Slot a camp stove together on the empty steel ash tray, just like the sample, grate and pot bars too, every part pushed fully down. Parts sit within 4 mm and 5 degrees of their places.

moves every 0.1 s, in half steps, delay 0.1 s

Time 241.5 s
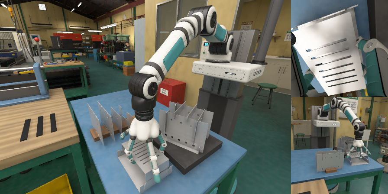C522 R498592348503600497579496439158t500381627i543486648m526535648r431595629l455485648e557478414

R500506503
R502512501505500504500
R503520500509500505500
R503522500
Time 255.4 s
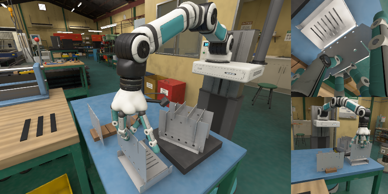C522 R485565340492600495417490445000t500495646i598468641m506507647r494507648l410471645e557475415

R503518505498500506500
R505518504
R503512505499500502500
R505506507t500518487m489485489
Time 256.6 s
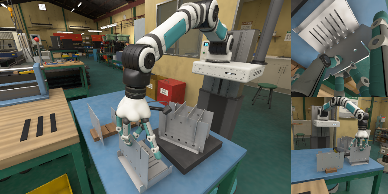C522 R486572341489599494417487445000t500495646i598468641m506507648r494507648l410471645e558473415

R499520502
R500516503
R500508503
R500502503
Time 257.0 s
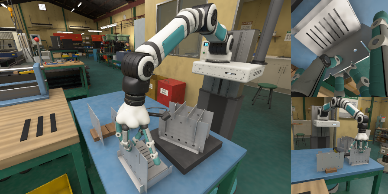C522 R486577341489599494417487445000t500495646i598468641m506507648r494507648l410471645e557476414

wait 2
R502496504
hold
R502500504t500510494i501500499m494492495r506492495
Rt500500501i501500500m500499500r500499500
R502502504t500499500m500501500r500501500
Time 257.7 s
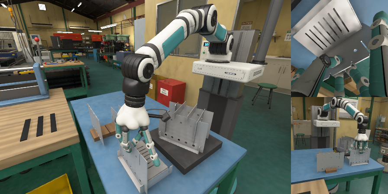C522 R486577341489599493417487445001t500494646i596468642m506508648r494508648l410471645e557476414

Rm500500499r500500499
Rt500500499m500500499r500500499
Rt500499499i499500501m500501499r500501499
Rt500495499i500500501m502503499r498503499l498500499
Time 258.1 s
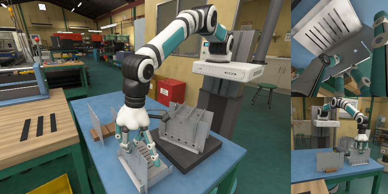C522 R486578341489599494417487445004t500493646i598468641m507509648r493509648l410471645e557477414

Rt500490499i507498495m503505499r496505499l489496494
Rt500487500m505507499r495507499l487496492
Rt500491501i512496491m504506500r497505500l487496492
Rt500496501l488496491
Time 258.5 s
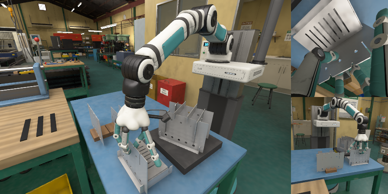C522 R486578341489599494417487445022t500481646i604466637m511515647r489515646l399467638e557477414

Ri507498494m501501500l491497493
R500492503i505498495l492498494
R500478503l495498496
R500462506
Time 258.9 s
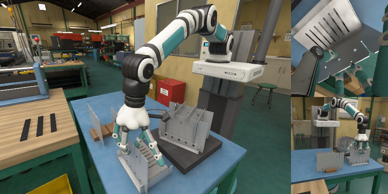C522 R486576341489599494417487445024t500480646i611464630m512516647r489516647l388464630e557476414

R499446507
R487438518i501500499
R466442542
R447452563499500502500
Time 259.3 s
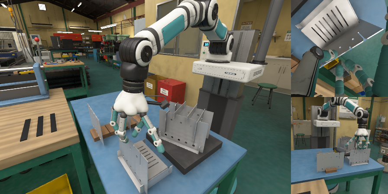C522 R482564345489599494417487445024t500480646i612463629m512516647r489516647l387463629e557469418

R437466572
R433480577499500502500
R431488578499500502500
R434492578497500503500
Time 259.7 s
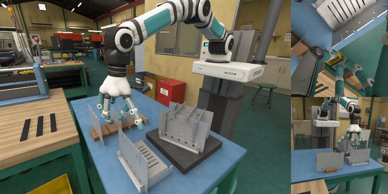C522 R467559361488599492418485445024t500480646i613463629m512516647r489516647l387463629e551466426

R433498579
R431502578
R431506578499500502500
R436508576499500504500
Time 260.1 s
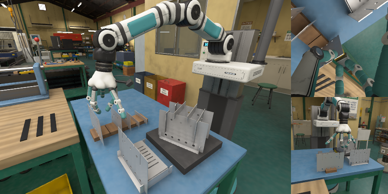C522 R452560377487599491418484445024t500480646i613463629m512516647r489516647l387463629e544470434

R439512572
R450518560499500502500
R467520540
R483516522
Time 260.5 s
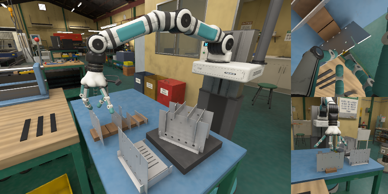C522 R440564390486598490418482445024t500480646i613463629m512516647r489516647l387463629e539477439

R495508509
hold
hold
hold
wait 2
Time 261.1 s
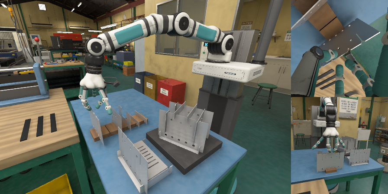C522 R439565390485598490418482445024t500480646i613463629m512516647r489516647l387463629e538478440

R504498501
hold
hold
hold
R500520500t500502500m498498500r502498500
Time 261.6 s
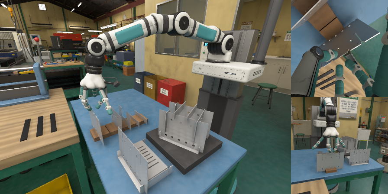C522 R440565390485598490418482445024t500480646i613463629m512516647r489516647l387463629e538478440

R500540497499500502500t500504500m497496500r503496500
R501546498t500504500m497496500
R502534501t500504500m497496500r503495500
R502520501t500504500m497496500r503495500
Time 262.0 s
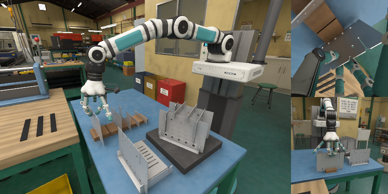C522 R439574390485598490418482445014t500484646i613463629m509512647r491512647l387463629e537483439

Rt500504500m497496500r503495500
Rt500504500m496496499r504495499
Rt500505500m496495499r505494501
Rt500505500m496495500r505494501
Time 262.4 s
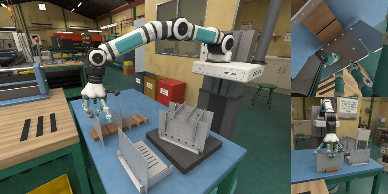C522 R439575390485598490418481445005t500489647i613463629m507508647r494507648l387463629e537484439

Rt500505500m495495502
Rt500502499m495495500r504496497
R503498503t500506496i498501502m494494494r507492494l502501502
Rt500511492i495502504m492491489r510488490l505502504
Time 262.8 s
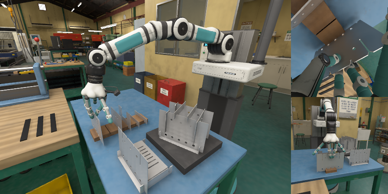C522 R439575390485598490418482445001t500491647i613463629m506505650r494505650l388463630e537484439

Rt500513492i494502505m491491489r511488490l507503506
R503494503t500514491i494502505m490490489r512487489l506502505
R503482503t500515490i494502505m489488489r513485488l506502505
R502468501t500516489i494502505l506502505
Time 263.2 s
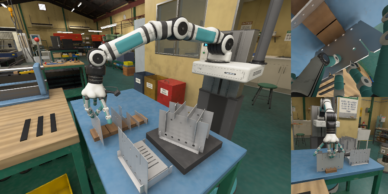C522 R439574390485598490418482445000t500492646i606466635m506505647r495505649l395466636e537483439

R503450500i494502504r513484488l506502504
R506436500i494502504m488487489l506502504
R511420496i493502504
R517410493i493502504r513483488l505501503
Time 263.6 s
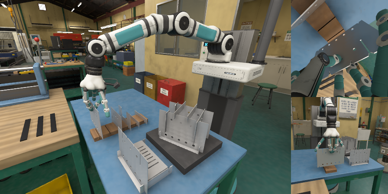C522 R440562389485598490418481446000t500493646i598468640m506505647r495504649l402468641e539475439

R530406487501500498500i494502504
R545410479i495502503
R562422469501500498500i495502503l502501501
R576438465503500497500
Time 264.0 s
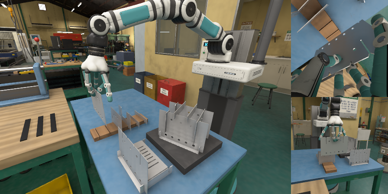C522 R449543384485598490418482445000t500492646i592470644m506505647r495504650l406469643e546460439

R587460459
R591478454501500496500l502501501
R592494453501500496500
R592506456501500496500
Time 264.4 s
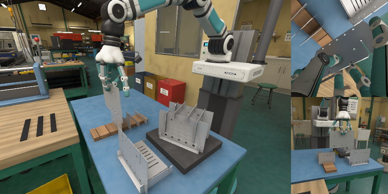C522 R469539374487599492418485445000t500492646i590471645m506505647r495504650l407470644e557448436

R591516457501500496500i499500500m489487489r514483487l502501501
R589524459503500497500
R587534459503500497500
R585542458501500496500
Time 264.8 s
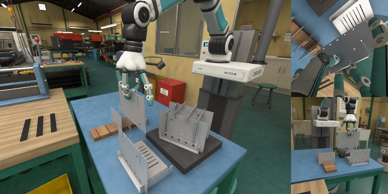C522 R488545365489599494417487445000t500492646i589471645m506505647r495504650l409471645e565443432

R578548460
R570552466500500497500
R558552474
R545546479501500498500
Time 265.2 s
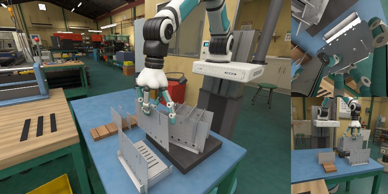C522 R504557357491599494417489445000t500492646i589471645m506505647r495504650l409471645e570444426

R526536488
R514526496
R504512501498500499500
hold
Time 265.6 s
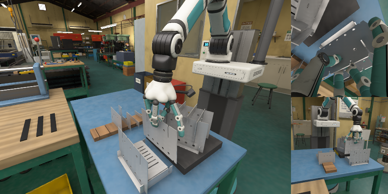C522 R508564354491599495417490445000t500492646i589471645m506505647r495504650l409471645e570447423

hold
Rt500515490r513482486l501500500
hold
hold
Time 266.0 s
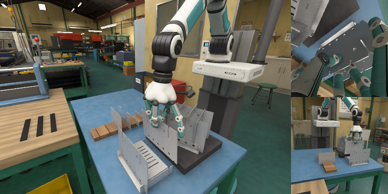C522 R508564354492599495417490445000t500492646i589471645m506505647r495504650l410471645e570447423

R500496506
hold
R499494504
hold
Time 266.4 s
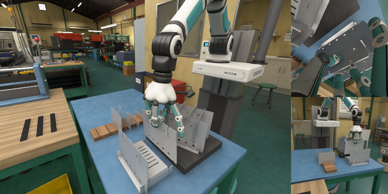C522 R508564355492599495417490445000t500492646i589471645m506505647r495504650l410471645e569447424

hold
hold
R502502504498498511500
R500508503496494523500
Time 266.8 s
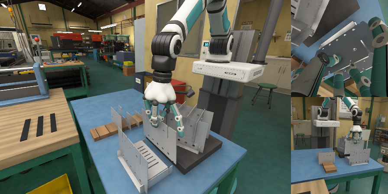C522 R507564355488599494418487445000t500492646i589471645m506505646r495504650l410471645e570446424

R503510503495496517500
R502508504
R499510504
R497512503
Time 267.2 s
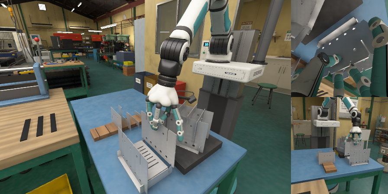C522 R507567355481598492420480443000t500492646i589471645m506505646r495504650l410471645e571445423

R497506500
R496500499
R496498499
R496500502
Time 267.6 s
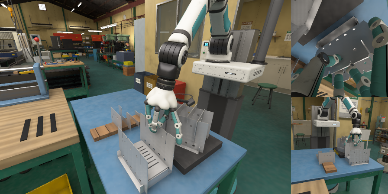C522 R506569354481598492420480443000t500492646i589471645m506505646r495504649l410471645e570447422

R497500503
R500502503
R503508503
R503514503
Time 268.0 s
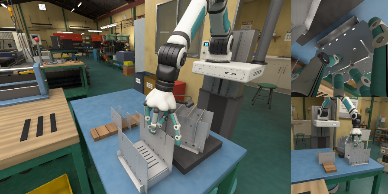C522 R506571354481598492420480443000t500492646i589471645m506505646r495504649l410471645e570448422

R502518504
R502518504
R503514505
R503510505
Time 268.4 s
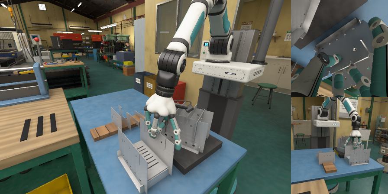C522 R506576354481598492420480443000t500492646i589471645m506505646r495504649l410471645e569450421

hold
Rm490488489r513481485l501500500
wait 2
R499500502t500508496m495494496r507490494
Rt500501500m500500501r500500501l499500500
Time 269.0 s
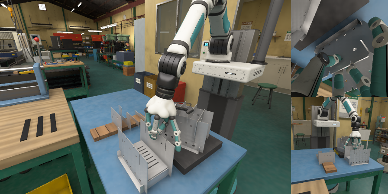C522 R506577354481598492420480443000t500492646i589471645m506505646r495504649l411471645e569451420

R499502502t500499500r499501499
R500502503m500500499r499501497
Rt500499499r499501497
Rt500499500m500501499r498503499
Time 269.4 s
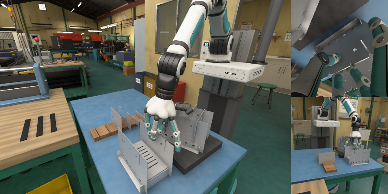C522 R506577354481598492420480443003t500490646i589471645m507506647r493505649l410471645e569451420

Rt500495500i502499499m502504500r498504499l499500499
Rt500490500i511496494m504508500r494510501l488496493
Rt500489500i513496492m505509500r496509499l487496492
Rt500494500i516495490m503507500r497507499l487496492
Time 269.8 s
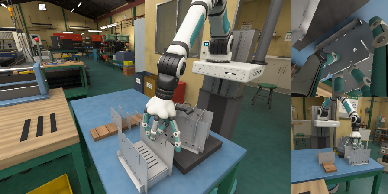C522 R506577354481598492420480443015t500483646i594469642m509511647r490511648l405469642e569451420

Rt500499500i514496490l489496492
R500496503i511497492l492497494
R500484503i507498495l493497494
R502470501l495498496
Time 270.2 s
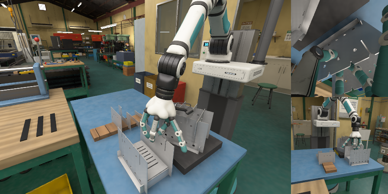C522 R506577354481598492420480443024t500480646i610465631m512516647r488516647l392465633e569450421

R502450501i501499499l496499497
R500434503
R491422513i501499498
R478420528
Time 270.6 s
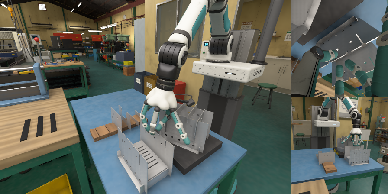C522 R506565354481598492420480443024t500480646i612464630m512516647r488516647l387463629e572444425

R457442552500500497500
R439474572501500496500i502500498
R430498580501502496500i502500498
R431508578501502496500
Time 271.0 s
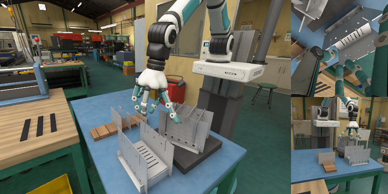C522 R495555366483598492420481443024t500480646i609464633m512516647r488516647l387463629e568441432

R434514578501500496500i502499498
R436518576501500496500i505498495
R437524578501502496500i505498495
R438526576501502496500
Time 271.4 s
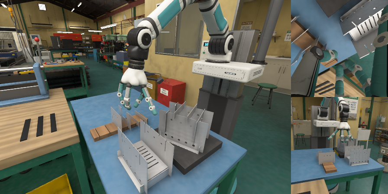C522 R480559382487599493419485444024t500480646i608465633m512516647r488516647l387463629e559445438

R440528578501502496500i503499498
R441530579
R446532570500500497500i504499496
R454534555i503499497
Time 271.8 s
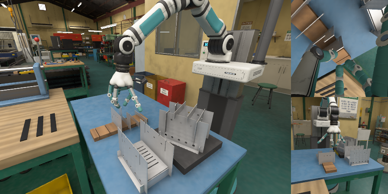C522 R467566399490599493418488445024t500480646i610464631m512516647r488516647l387463629e550451444

R471536533501502498500
R488532516
R498516506
R502504501
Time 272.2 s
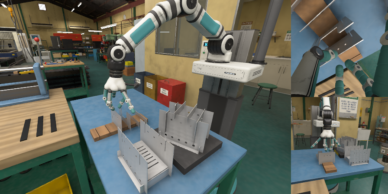C522 R461574405491599494417489445024t500480646i613463629m512516647r488516647l387463629e545457445

hold
hold
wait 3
R503498500
hold
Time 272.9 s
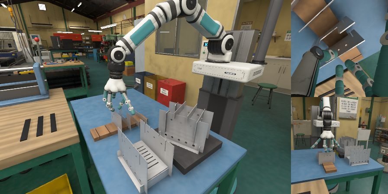C522 R461574405491599494417489445024t500480646i613463629m512516647r488516647l387463629e545457445

hold
hold
R502520501t500503500m498497500r502497500
R500542500t500504500m497496500r503496500
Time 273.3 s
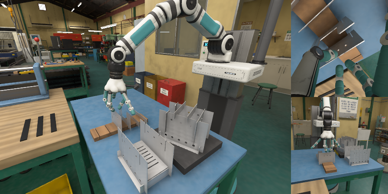C522 R461576405491599494417489445023t500481646i613463629m511516647r488516647l387463629e545458444

R500546500t500504501m497496500r503496500
R500534500t500504501m497495500r503495500
R502518501t500505500m497495500r503495500
Rt500506500m497495500r504495500
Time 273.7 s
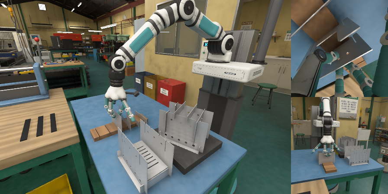C522 R461584404491599494417489445011t500486647i613463629m508511647r492511647l387463629e543463443

R503498503t500506499m496495499r504495499
Rt500505500m496495500r505494501
Rt500505500m495494502r505494502
Rt500502499m495495501r505495500
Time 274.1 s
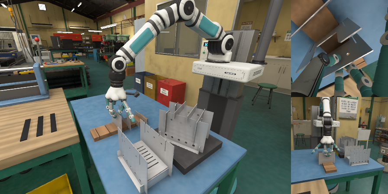C522 R461584404491599494417489445003t500492647i613463629m507507650r494507650l387463629e543462443

Rt500506495i497501503m494494493r506494493l502500502
Rt500511492i494502505m491490488r508490489l505502504
Rt500513491m491490487r509490488l507502506
Rt500513492i494502505m491490490r510489490l506502505
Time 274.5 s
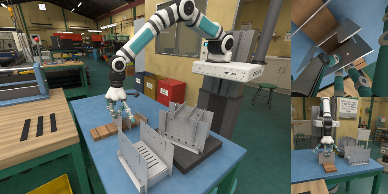C522 R461584404491599494417489445000t500493646i608465633m506506647r494506647l392465633e543463443

Rt500512493i494502505r509489492l506502505
Ri494502505l506502505
Ri494502504l506502504
R502494501i494502504r509488491l506502504
